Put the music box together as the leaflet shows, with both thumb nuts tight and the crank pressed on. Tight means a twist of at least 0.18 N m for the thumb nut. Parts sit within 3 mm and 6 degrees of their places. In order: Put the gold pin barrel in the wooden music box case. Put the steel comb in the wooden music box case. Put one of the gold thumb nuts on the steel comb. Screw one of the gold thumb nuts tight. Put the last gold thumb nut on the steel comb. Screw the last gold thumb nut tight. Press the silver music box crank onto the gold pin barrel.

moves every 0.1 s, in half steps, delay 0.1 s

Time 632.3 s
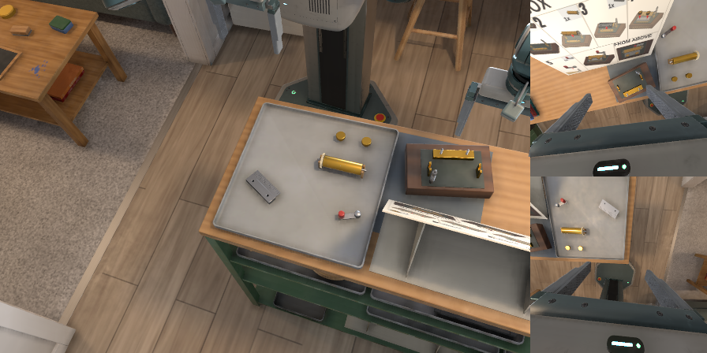C561 R465696441500600500410500543128e396667469 L587712374500600500410500543128e633657444

R500498504 L500498504
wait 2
L504498506
L508498508
L511500511500498502500
L515500513e512506509
L519502515500496502500
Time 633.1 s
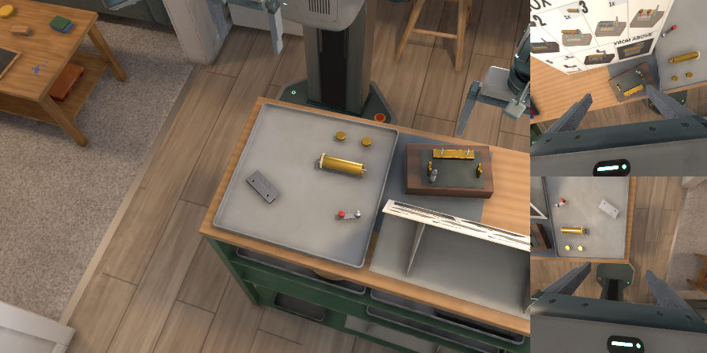C561 R466696441500600500410500543128e396667469 L588712374500600500410500543128e634658445

L523502517500496502500
L525504519502496504500e519514517
L529508522502496504500
L529510524502496504500e523518519
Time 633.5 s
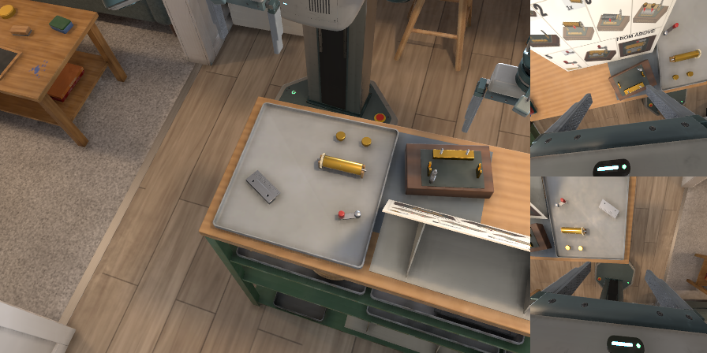C561 R466696441500600500410500543128e396667469 L591713377498600500409498541128e638660448

L529512526502496504500
L528514528502496506500e527526522
L528518530502498506500
L526520532504498506500e529534522
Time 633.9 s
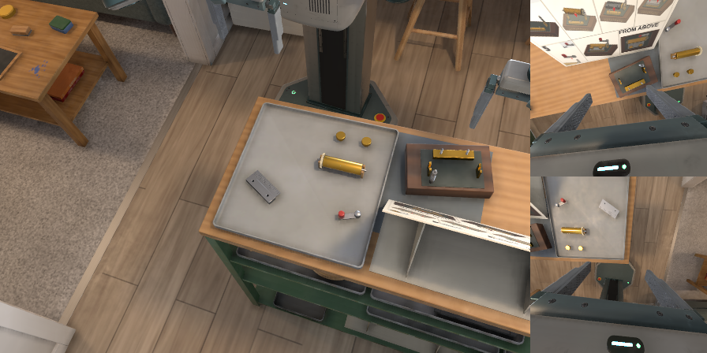C561 R466696441500600500410500543128e396667469 L596715380495600501408495539128e642664451

L524524531504498506500
L520526531504498508500e527538518
L516530531504500508500
L512532533506502508500
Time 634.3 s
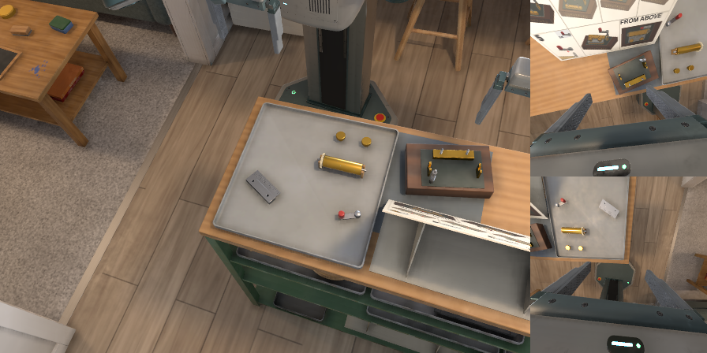C561 R466696441500600500410500543128e396667469 L600719385491600502408491538128e647670455

L506534532506504508500
L500536530505504510500
L494536530505506510500e518558503
L488538527505508510500e516560499
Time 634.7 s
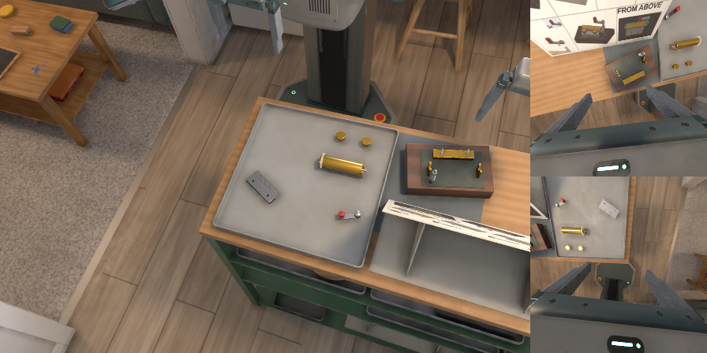C561 R466696441500600500410500543128e396667469 L602724389486599505409485539128e652679458

L480538527505510510500e512562493
L475536525503510510500e509564486
L469534522504512508500e505566480
L463532520504514508500e499566474
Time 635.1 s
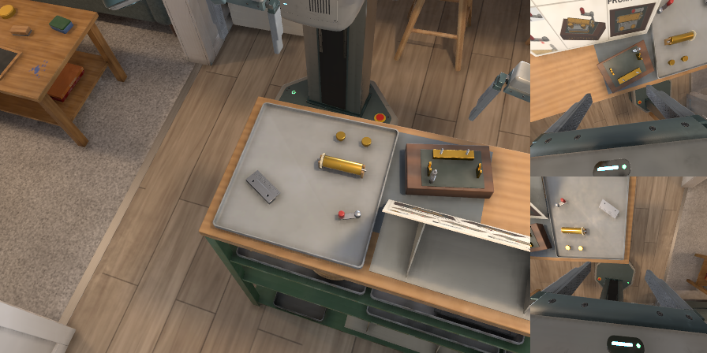C561 R466696441500600500410500543128e396667469 L599731393480598508412479543128e654688458

L457530518504516508500e496564468
L451528517502518506500e492562463
L447522515502520506500
L443518513500520504500e482552457
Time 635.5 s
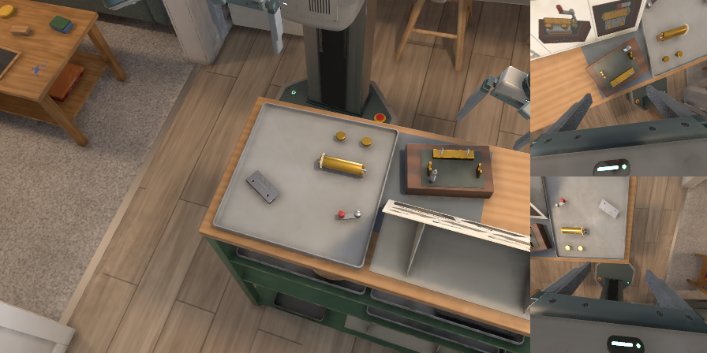C561 R466696441500600500410500543128e396667469 L593736395476596511417474549128e654697454

L443514513500522504500
L441510511498522502500
L441504511498522502500e473536450
L441500511496522500500e471526450
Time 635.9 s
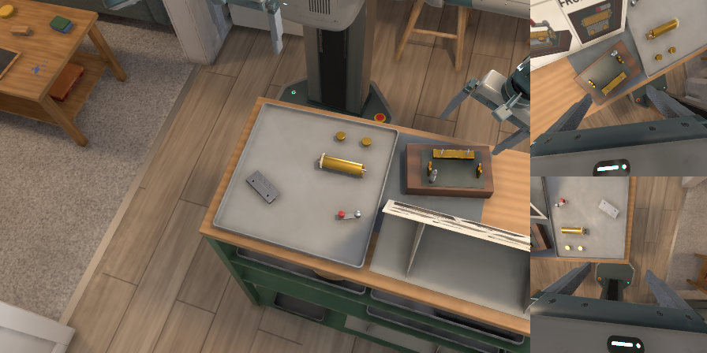C561 R465696441500600500410500544128e396667469 L584739397476596514424472559128e652705448

L441498511496524500500e469518450
R498500504e502506498 L441494509494524498500e467512450
L443492509494524498500
L445484509492522496500e465500450
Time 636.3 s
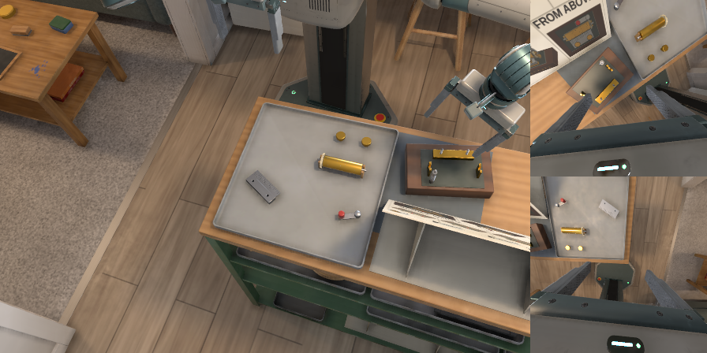C561 R466695441500600500410500543128e395666469 L576739398478596515431474567128e647708440

L443472509490524493500e461486448
Re502502500 L445474509490524491500
L453480509490522491500e464482458
Re506508500 L459480508490520491500
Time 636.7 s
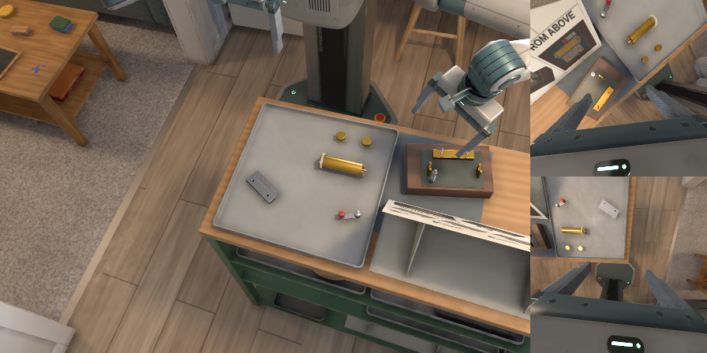C561 R465695441500600500410500543128e395666469 L567737399483598513440479577128e642708433

L465476508490518491500e474466470
Re506508500 L469480508490516491500
L471476508490514491500e477462479
L474480506490514491500
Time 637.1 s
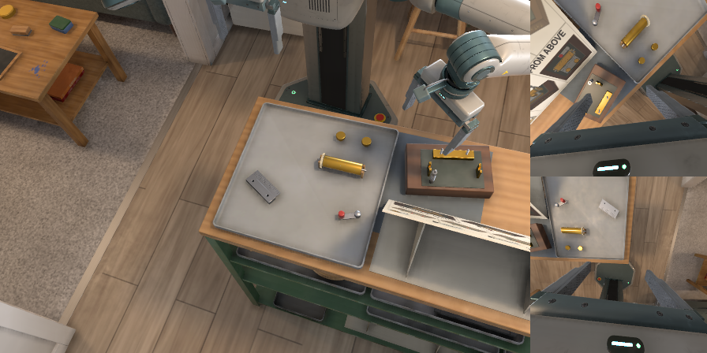C561 R466696441500600500410500543128e395666469 L561734399489599510448486584128e636706427

L478478507490512491500e479462483
L480480507492512494500
L484480507492510494500e481474487
L486482505492510494500
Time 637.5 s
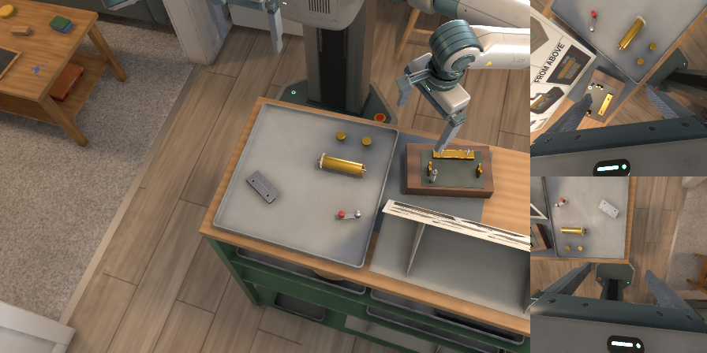C561 R465696441500600500410500544128e396667469 L557732400494600505453493588128e633701423

L488484505492508494500
L490484505494506494500e487480489
L492486506496504496500
L494490504496504496500
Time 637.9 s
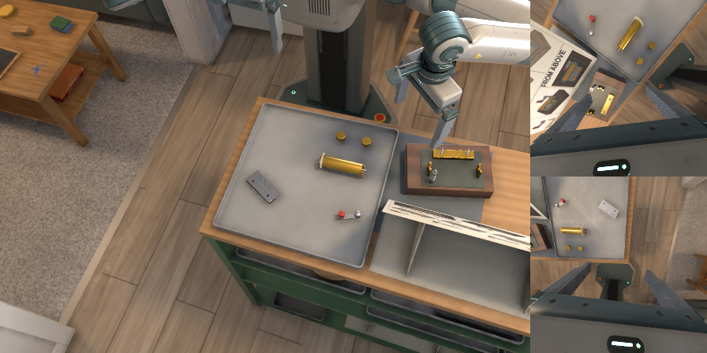C561 R465696441500600500410500543128e396667469 L555729400498600502457498590128e630698421

L496494504
hold
L498496504
hold
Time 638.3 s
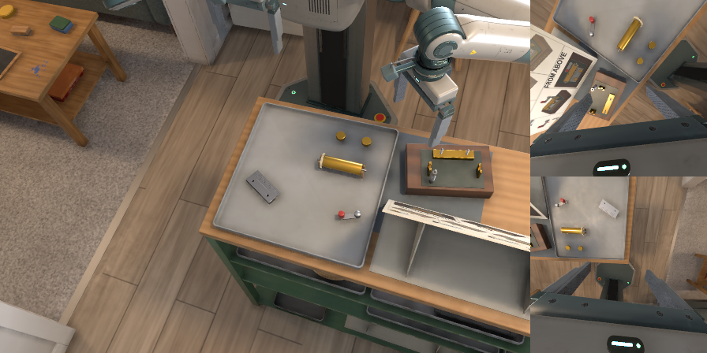C561 R465696441500600500410500543128e396667469 L555728401500600500459500591128e629696421

hold
hold
hold
L498494506
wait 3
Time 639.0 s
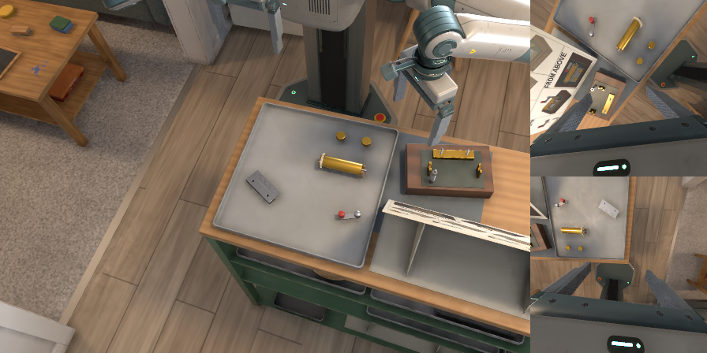C561 R466696441500600500410500543128e396667469 L555728401500600500459500591128e629696420

hold
L492502502500504500497
L484506501500508500489
L468516500500518500500
L454524499498524500489
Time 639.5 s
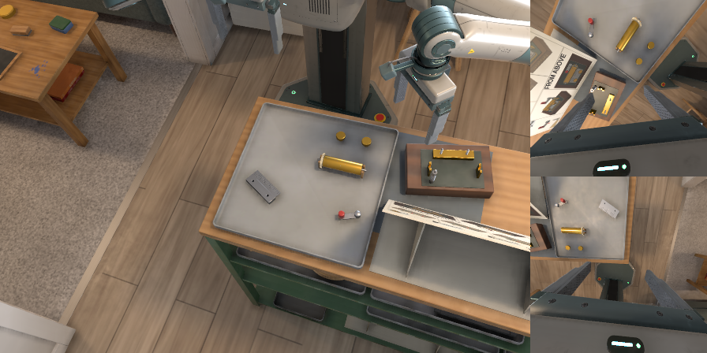C561 R466696441500600500410500543128e396667469 L554728401500600500460500592117e628696420

L436534500498534500500e458500466
L426540500498538500489
L420544499500542500500
L416546499500544500489
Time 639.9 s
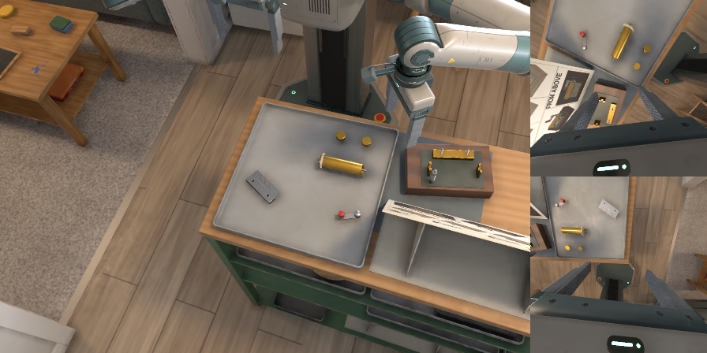C561 R466696441500600500410500543128e396667469 L545733400500600500476500597095e623696415

L416548499500544500500
L416548499500544500490
L416546499500544502500
L416546499500542502490
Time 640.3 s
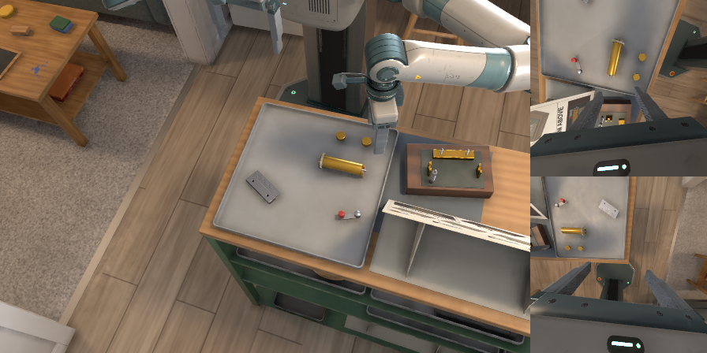C561 R465696441500600500410500543128e396667469 L532741400501600500500500600074e612697408

L420546497498542502500e432516466
L424550498498538502493
L438554498498532500500
L452562501500524500497
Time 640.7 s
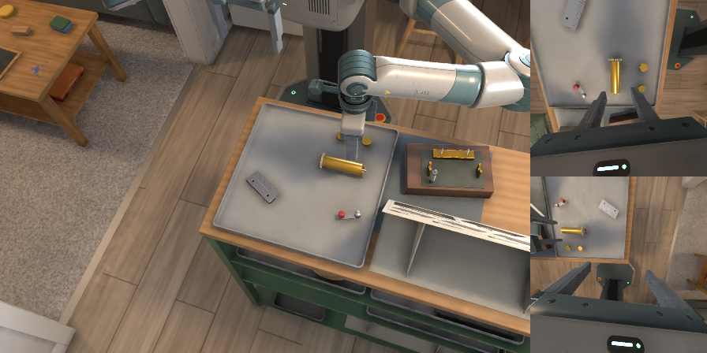C561 R465696441500600500410500543128e396667469 L519749399500600500523500597057e601700402

L472570502500514500500
L484576503500508502500
L494574502
L498570502
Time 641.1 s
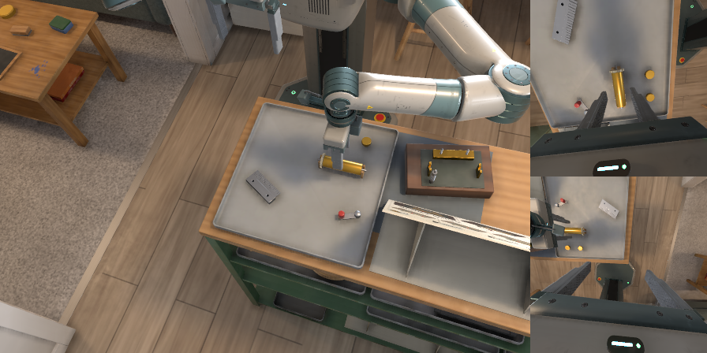C561 R465696441500600500410500543128e396667469 L513760398500600500533500594054e596706399

L500558502
L500548502500500500503
L500534502
L498524504498500500497
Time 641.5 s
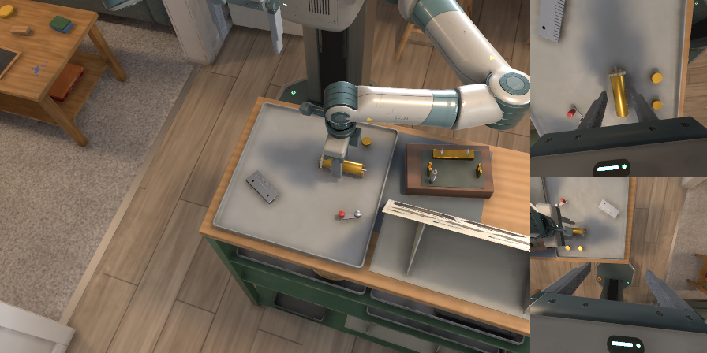C561 R466696441500600500410500543128e396667469 L513770398500600500533500594055e597711400

hold
hold
L500500502500500500500
L500498502
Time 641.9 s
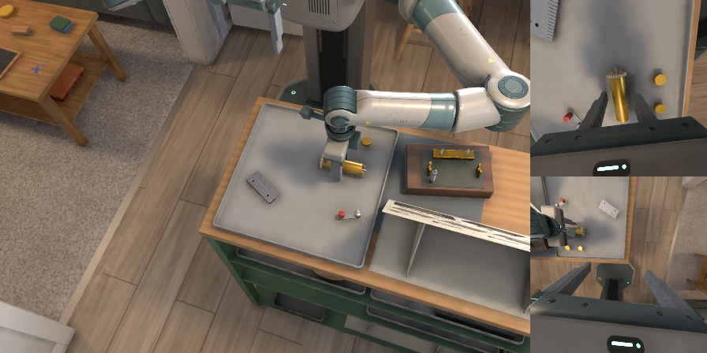C561 R465696441500600500410500543128e396667469 L513773398500600499533501594052e597713400

hold
hold
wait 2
L502496504500500500493
L506494504
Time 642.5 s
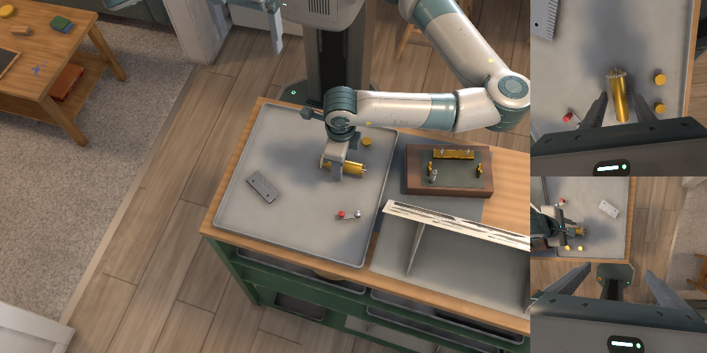C561 R465696441500600500410500543128e396667469 L513773398500600500533500594052e597713400

L506494504500500500493
hold
L500496504500500500493
hold
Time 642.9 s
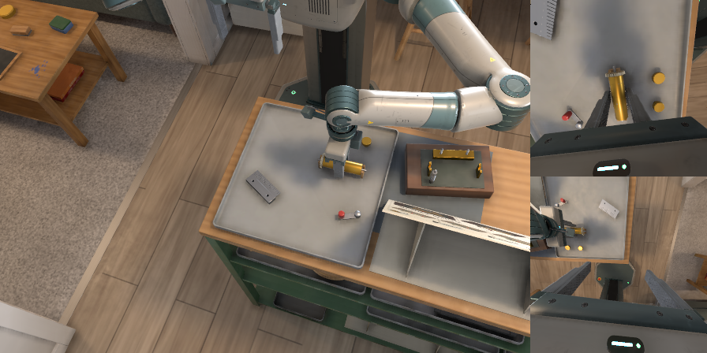C561 R466696441500600500410500543128e396667469 L514773399500600500533500594038e598713400

L500498504500500500493
hold
L500498502500500500493
hold
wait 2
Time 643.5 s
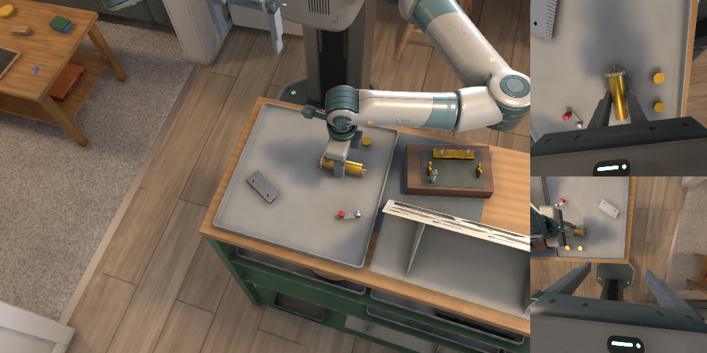C561 R465696441500600500410500543128e396667469 L514773399500600500534500594032e598713400

hold
L498494504
L498490504
L498480504
L500470504
L502460502e500476500
Re498502498 L506450500
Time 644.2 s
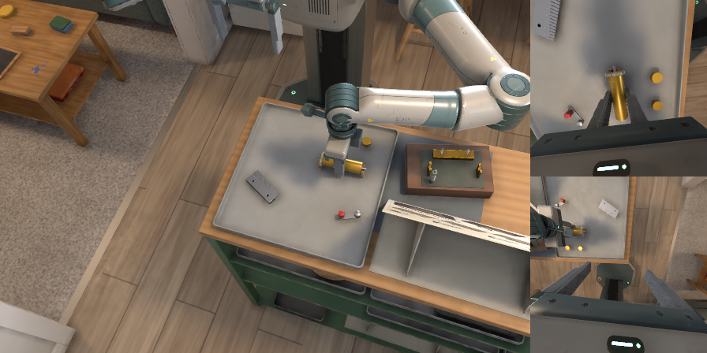C561 R465696441500600500410500543128e396667469 L514770399500600500533500594032e598712400

L512438497e506466502
L518430495
L525418491
L533416490498498500500
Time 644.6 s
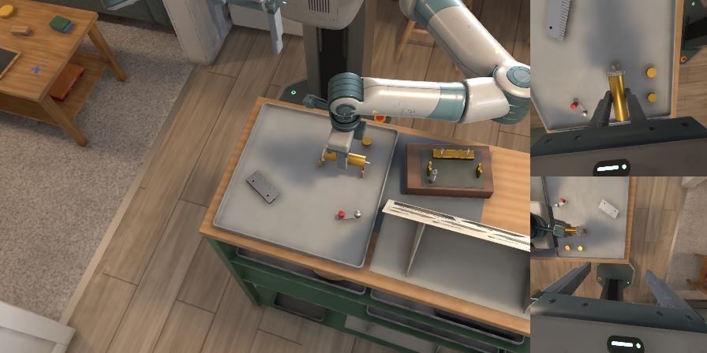C561 R465696441500600500410500543128e396666469 L516761398500600500534500594032e599707400

L545422487
L557434485500496500500
L571452484500492500500
L583468485500490498500
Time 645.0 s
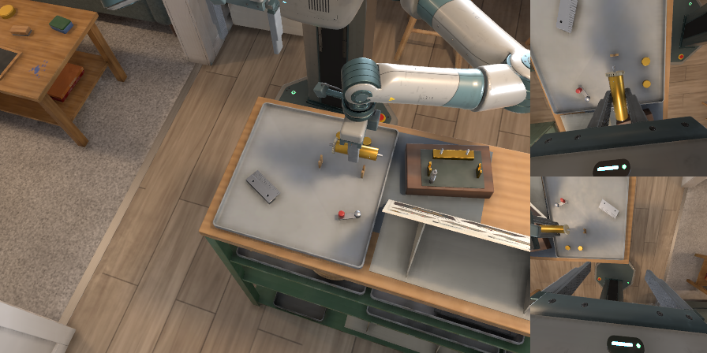C561 R465696441500600500410500543128e396666469 L523749395499600500532500595032e604702403

L591480483500490498500
L597486484500490498500
L599488484500488500500
L599490486500488500500
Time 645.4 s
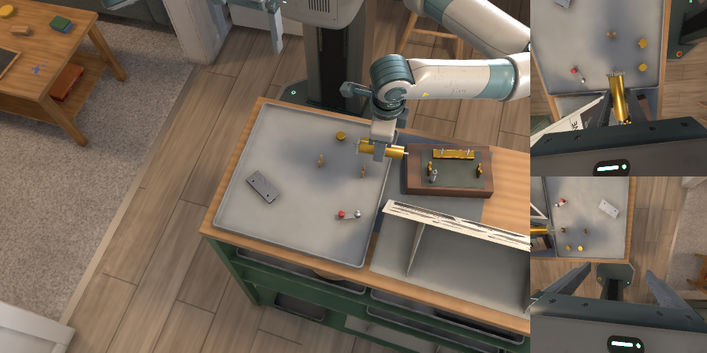C561 R466696441500600500410500543128e396666469 L536747393500600500528500596032e616701409

L599490486500488500500
L599490486500488498500
L599490486500488498500
L597490486498488498500
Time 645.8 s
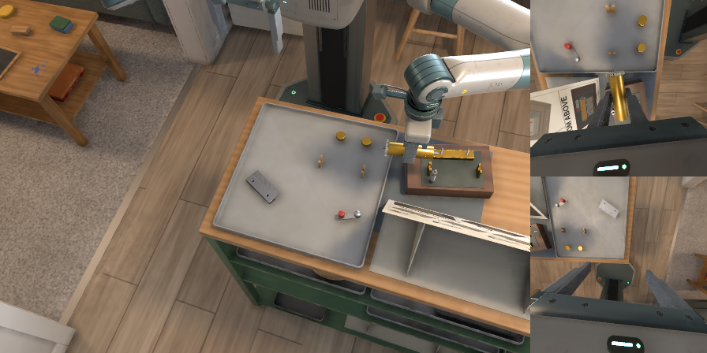C561 R466696441500600500410500543128e395666469 L554745390499600500520500598032e628702418

L597492486498488500500
L593494487498490500500
L587504489500492500500
L577514490500494498500
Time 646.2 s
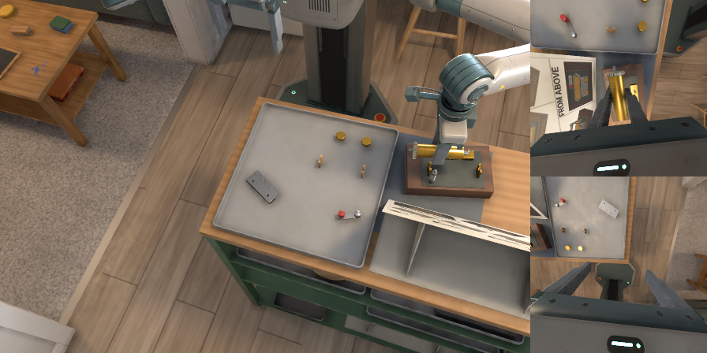C561 R466696441500600500410500543128e395666469 L569745387499600500514500599032e637703428

L558526493
L542534496
L524536499
L514532501
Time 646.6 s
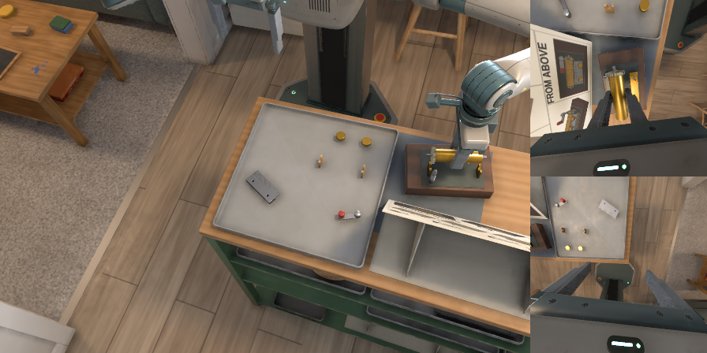C561 R466696441500600500410500543128e395666469 L578748386500600500512500599032e643705434

L506524502
L502516502
hold
hold
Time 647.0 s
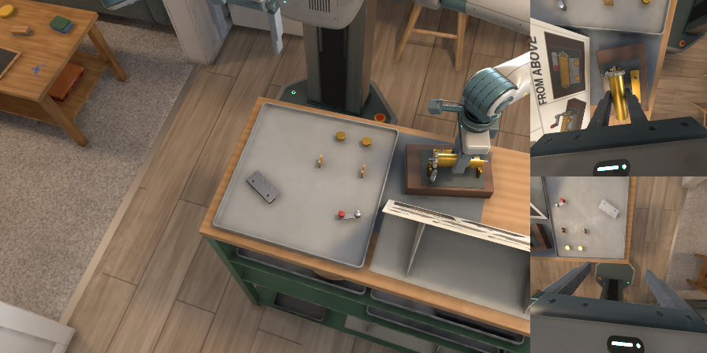C561 R465696441500600500410500543128e395666469 L580754386500600500512500599032e644706436

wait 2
L498500504
L498504504
L500510504
L500514502
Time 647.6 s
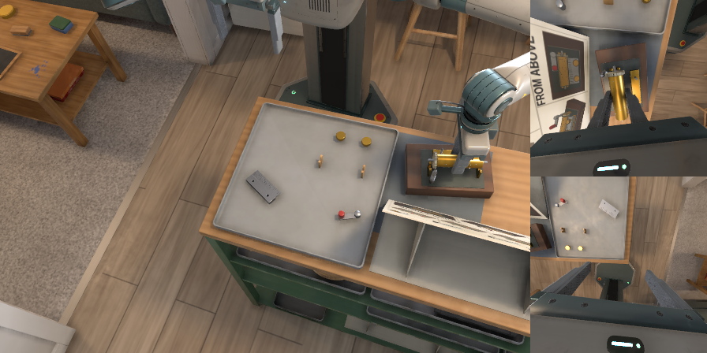C561 R465696441500600500410500543128e395666469 L580755386500600500512500599032e645706437

L500516502
L498518502
L498516502
L498514502
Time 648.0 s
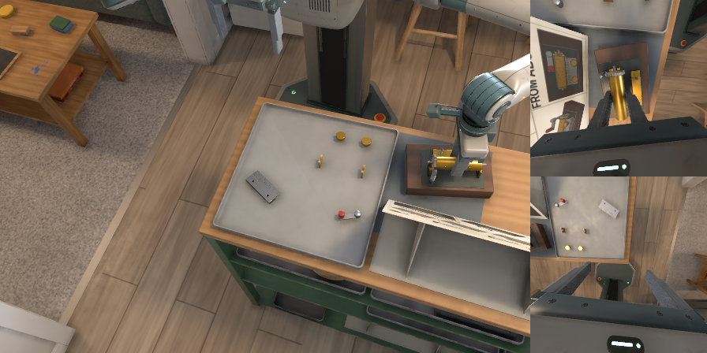C561 R466696441500600500410500543128e395666469 L580757386500600500512500599032e645706437

L498512502
L498510502
L498510502
L500508502
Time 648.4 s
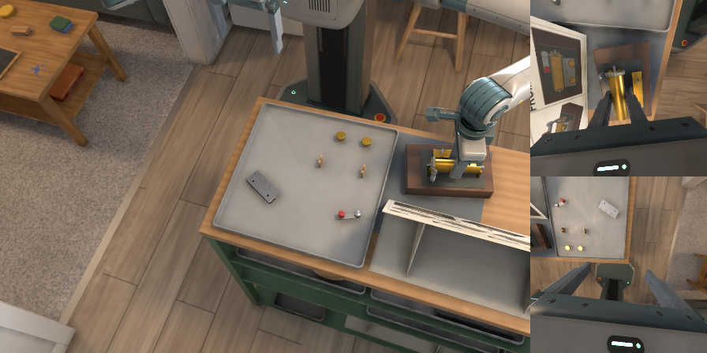C561 R466696441500600500410500543128e395666469 L580760385500600500512500599032e645707437

L500508504
L500508504
L498506504
L498504502
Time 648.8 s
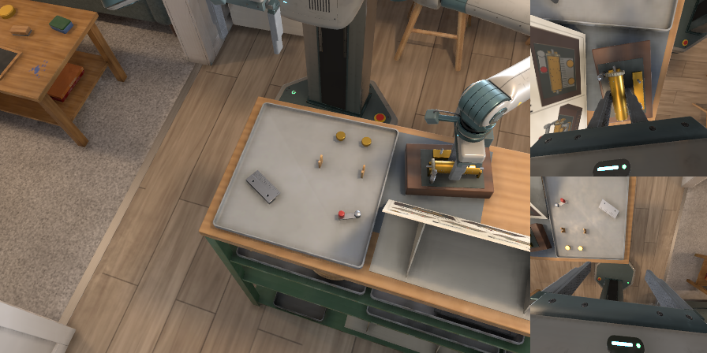C561 R466696441500600500410500543128e395666469 L580762385500600500512500599032e645707438

hold
L500498502
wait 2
L500500502500500500514
hold
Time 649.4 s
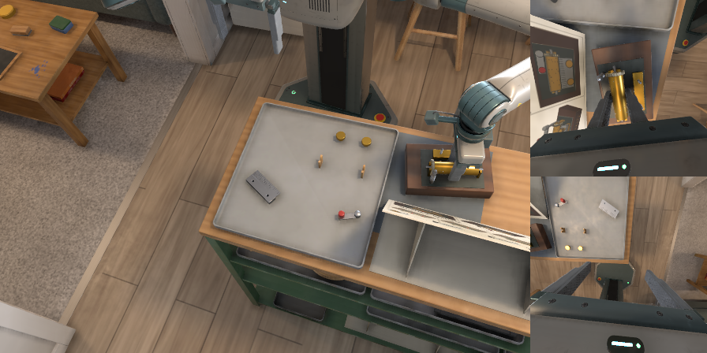C561 R465696441500600500410500543128e395666469 L579763385500600500512500599032e645707438

hold
L500498502500500500496
L500492504
L500482504
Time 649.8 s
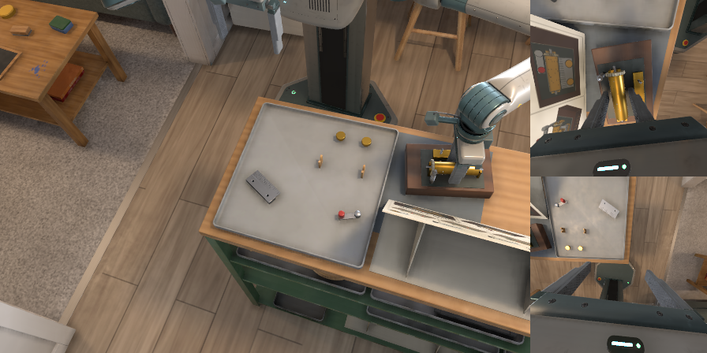C561 R466696441500600500410500543128e395666469 L580763385500600500512500599046e645707438

L498466504498500500506
L498452504
L498442504
L500436504
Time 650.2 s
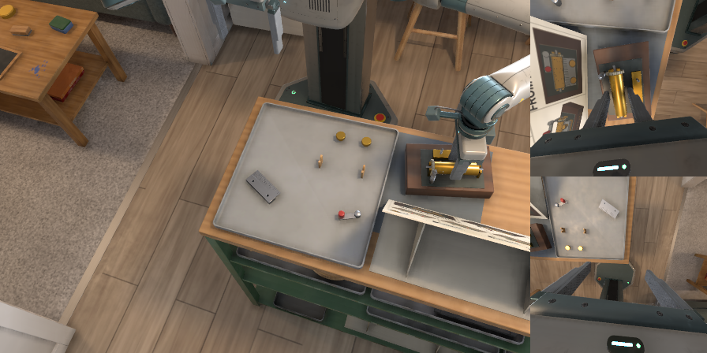C561 R466696441500600500410500543128e395666469 L579758386500600499512501599042e645707438

L500438502
L498448502
L500462502
hold
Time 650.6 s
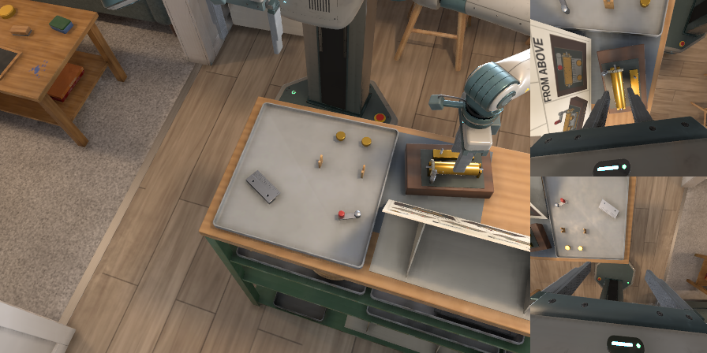C561 R465696441500600500410500543128e395666469 L580750386500600499512501599042e644705436

L500488504
hold
hold
hold
L492494506e491512489
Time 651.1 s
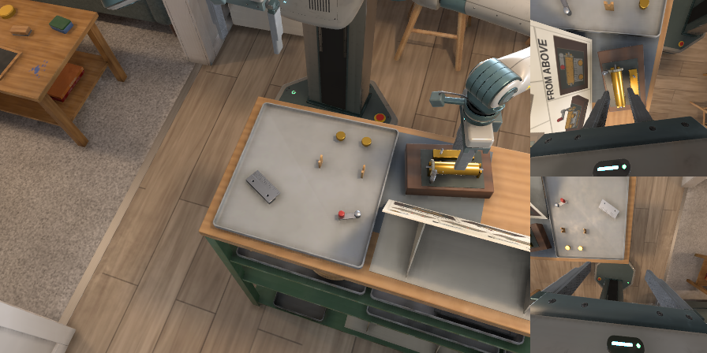C561 R466696441500600500410500543128e395666469 L580748386500600499512501599042e644705435

L484488507500498500504
L463482512500496500500
L443478515500492500508
L415480517500486500500
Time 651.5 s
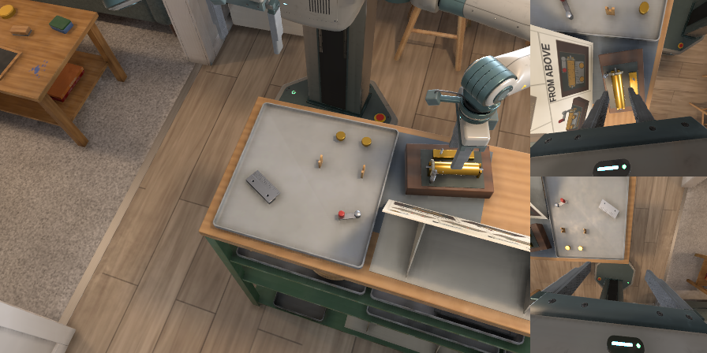C561 R466696441500600500410500544128e396667469 L576746386500600499511501599054e642706434

L395484516500480500509
L379490513500474500500
L371494511500470500510
L367498508500470500500e405490418
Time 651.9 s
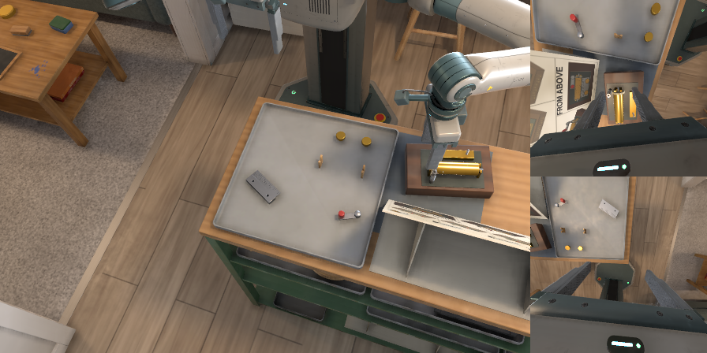C561 R465696441500600500410500543128e396667469 L560744388500600499500501600072e634706424

L365498508500470500509e402476424
L365498508500470500500
L367498510500470502508
L367500508500470502500e393470442
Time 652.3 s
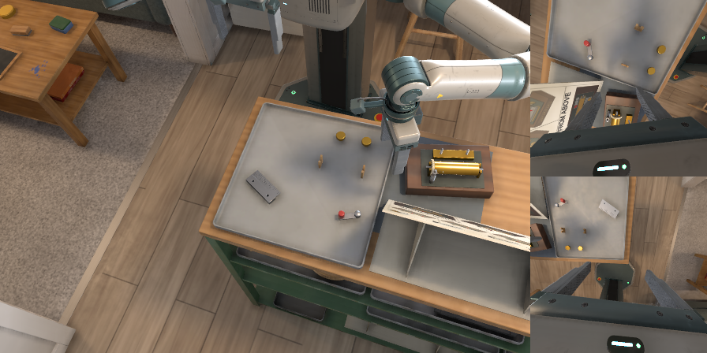C561 R465696441500600500410500543128e396667469 L539744389501600500483501599090e618703411

L367506506500470502506e393464448
L368510504500470502500
L368512502500472500505
L370518501500474500500
